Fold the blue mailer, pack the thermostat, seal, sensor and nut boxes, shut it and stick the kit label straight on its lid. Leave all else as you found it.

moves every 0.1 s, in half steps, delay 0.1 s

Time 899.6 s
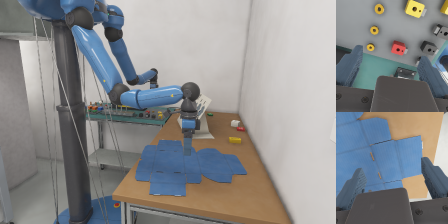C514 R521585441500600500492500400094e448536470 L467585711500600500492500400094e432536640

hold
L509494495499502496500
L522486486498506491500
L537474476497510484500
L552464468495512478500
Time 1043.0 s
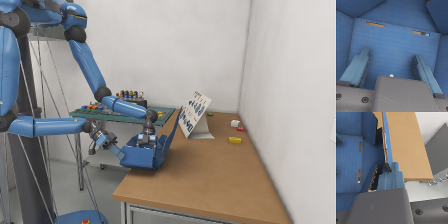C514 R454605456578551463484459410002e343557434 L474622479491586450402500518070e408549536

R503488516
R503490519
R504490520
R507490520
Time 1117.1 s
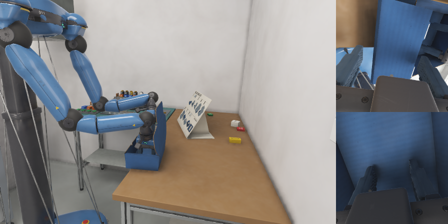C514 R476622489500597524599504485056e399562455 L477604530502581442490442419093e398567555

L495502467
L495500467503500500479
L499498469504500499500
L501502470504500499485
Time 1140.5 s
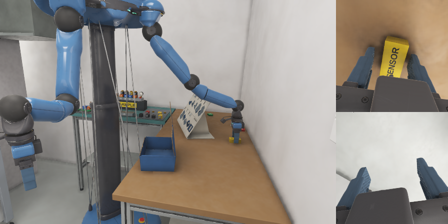C514 R395592388500600505562504421080e392548464 L612621558507599507486508401057e535529554

hold
hold
hold
L498498501500500500495
hold
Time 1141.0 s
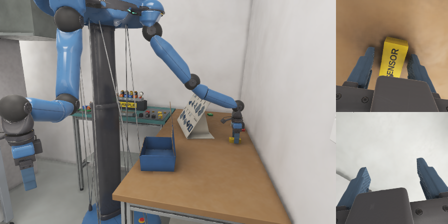C514 R395592388500600505562504421080e392548464 L612622557507599507486508401057e535529554

L500500500
hold
L500500500500500500495
hold
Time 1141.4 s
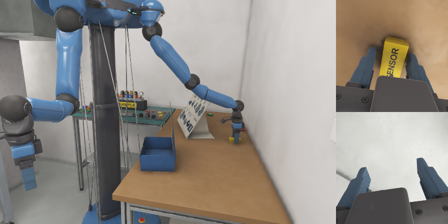C514 R395592388500600505562504421080e392548464 L612622557507599507486508401052e535529554

L500498500500500500495
hold
L500500500499500498495
hold
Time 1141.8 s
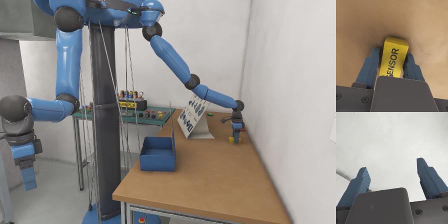C514 R395592388500600505562504421080e392548464 L612622557507599507486508401042e535529554

L500500500500500500495
hold
L500498500500500500495
hold
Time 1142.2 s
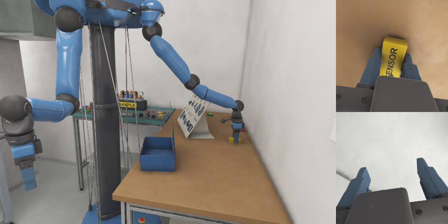C514 R395592388500600505562504421080e392548464 L612622557508599507486508401035e535529554

hold
L498500501
hold
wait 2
L496480498
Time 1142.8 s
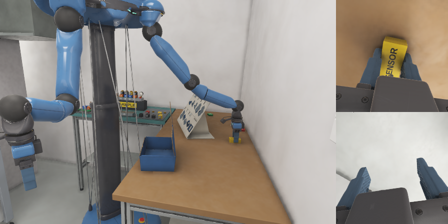C514 R395592388500600505562504421080e392548464 L612622557508599507486508401034e535529554

L493460498501500502500
L495436494500500500500
L500414487499500496500
L506406479499500493500
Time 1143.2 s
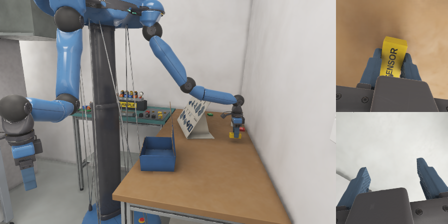C514 R395591388500600505562504421080e392548464 L611611556509599507486508401034e529534554

L513406475499502490500
L515408474498504489500
L513410473497504487500
L509406468497504487500
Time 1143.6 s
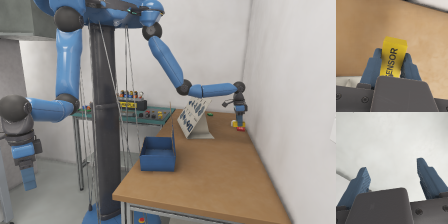C514 R395592388500600505562504421080e392548464 L613590551517598505485508401034e524537552

L503404463497504487500
L496408459497506487500
L491412453495508488500
L484418448495508488500
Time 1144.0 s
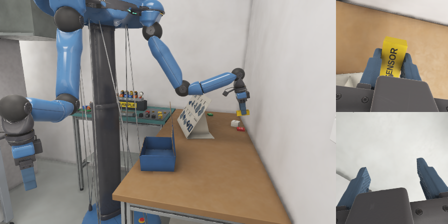C514 R395591388500600505562504421080e392548464 L614569543527596502482507402034e522538550

L479424442495510488500
L476432436494512490500
L474436433493512492500
L466442427493512492500
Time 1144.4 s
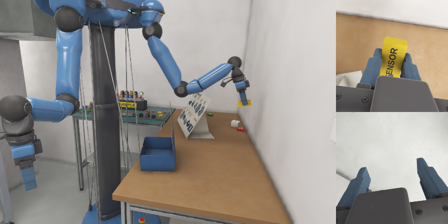C514 R395592388500600505562504421080e392548464 L609553529535593495475505403034e521539546

L461448420493514492500
L458458417493516495500
L459466416492516497500
L469482427494512500500
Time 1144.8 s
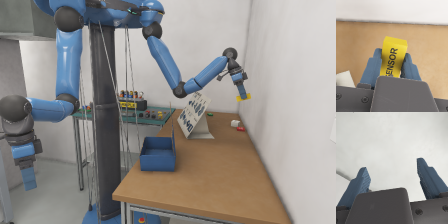C514 R395592388500600505562504421080e392548464 L600542511539591487465502407034e519539540

L480496446496510501500
L491500471
L498500491
hold
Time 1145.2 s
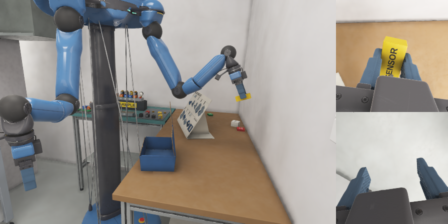C514 R395592388500600505562504421080e392548464 L596541501538591482459499409034e517539536

hold
hold
hold
B499501499
B495505498
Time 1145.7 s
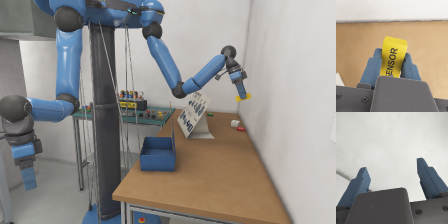C514 R395592388500600505562504421080e392548464 L596541502538591482459499409034e517539536

B490512496
B484518494
B480523493
B476528492
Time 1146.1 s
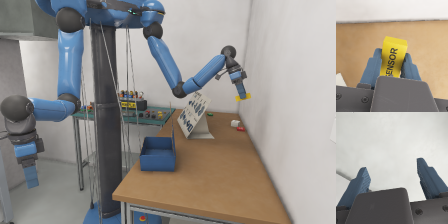C514 R395592394500600506561505421080e392548470 L597541504538591482458500409034e518539541

B472533490
B470535488
B469536488
B468537488
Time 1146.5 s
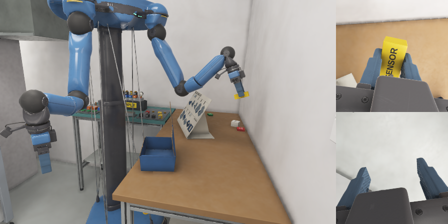C514 R394592414500600505558504419080e394548489 L600541518537591481455499410034e522539556

B468538488
B470536488
B472533489
B474530490
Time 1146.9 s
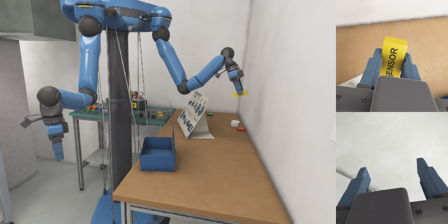C514 R394591436500600505555504417080e396548511 L603541533537591479452499412034e527539574

B477526492
B482521494
B487516495
B492510497
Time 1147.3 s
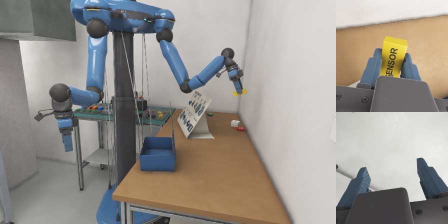C514 R395591452500600505553504415080e399548527 L606541544536591478450499413034e531539586

hold
hold
hold
hold
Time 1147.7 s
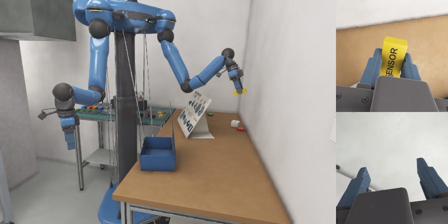C514 R395591455500600505553504415080e400548530 L607541546536591478449499414034e532539589

hold
hold
hold
hold
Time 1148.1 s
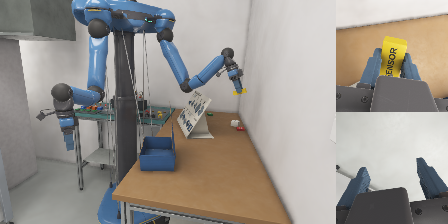C514 R395592455500600505553504415080e400548530 L607541545536591478449499414034e532539589

hold
L498498494
L490492479499504498500
L483486462499510498500
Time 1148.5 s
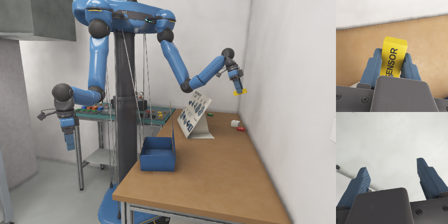C514 R395592455500600505553504415080e400548530 L607541545536591478449499414034e532539589

L471478438499516496500
L461472420496518495500
L454474413496520495500
L450478414497522497500
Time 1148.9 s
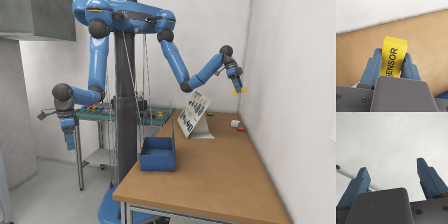C514 R395591455500600505553504415080e400548530 L601537532536589473441499419034e532537583

L445482421497522497500
L440484427497520497500
L436486431496520498500
L431486433497520500500
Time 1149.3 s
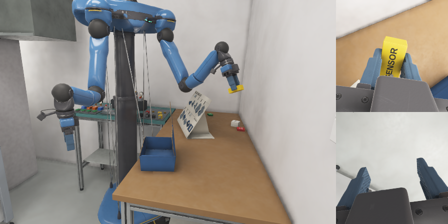C514 R395592455500600505553504415080e400548530 L589533514533588466429500430034e528536575

L428488432499522498500
L426492432499522498500
L421494436497520500500
L415496441497520500500
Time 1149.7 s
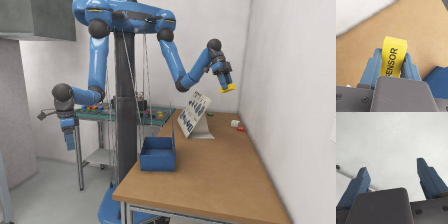C514 R395591455500600505553504415080e400548530 L573530499528587460418500442034e523535569

L413500445499522498500
L413504451500522500500
L412502457498522501500
L411500461500522500500
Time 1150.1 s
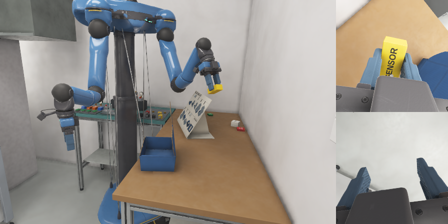C514 R395592455500600505553504415080e400548530 L554530487522587455410500456034e516535565

L407504466501522502500
L401510471501522502500
L398512477503522500500
L399512481503524500500
